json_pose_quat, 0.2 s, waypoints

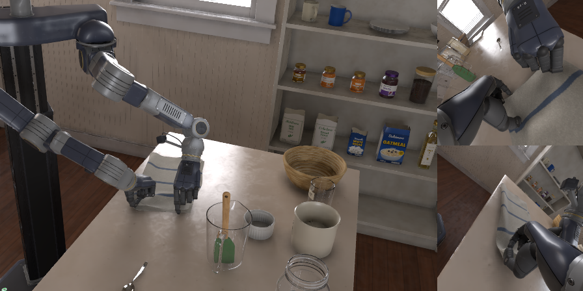R 443 221 11, -1 14 -99, -58 81 12, 0, tips 18 38 106, 20 50 107, 6 45 63, -10 43 56, -22 42 51. L 497 335 15, -1 1 -100, -80 60 2, 36, tips 15 -11 124, 15 -82 125, 7 -43 74, -10 -40 66, -22 -39 60. Camera 1602 -218 904, -75 46 -48, 48 87 7
{"right": {"position": [0.443, 0.221, 0.011], "rotation": [0.017, -0.304, 0.950, 0.067], "gripper": 0.000, "thumb": [0.018, 0.038, 0.106], "index": [0.020, 0.050, 0.107], "middle": [0.006, 0.045, 0.063], "ring": [-0.010, 0.043, 0.056], "little": [-0.022, 0.042, 0.051]}, "left": {"position": [0.497, 0.335, 0.015], "rotation": [0.003, 0.445, -0.895, -0.008], "gripper": 0.036, "thumb": [0.015, -0.011, 0.124], "index": [0.015, -0.082, 0.125], "middle": [0.007, -0.043, 0.074], "ring": [-0.010, -0.040, 0.066], "little": [-0.022, -0.039, 0.060]}}

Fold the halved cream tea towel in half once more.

{"right": {"thumb": [0.021, 0.061, 0.089], "index": [0.025, 0.029, 0.089], "ring": [-0.011, 0.043, 0.055], "little": [-0.021, 0.042, 0.051]}, "left": {"position": [0.495, 0.337, 0.012], "rotation": [0.004, 0.445, -0.895, -0.007], "gripper": 0.030, "thumb": [0.015, -0.015, 0.124], "index": [0.015, -0.077, 0.125], "ring": [-0.010, -0.041, 0.067], "little": [-0.021, -0.039, 0.059]}}
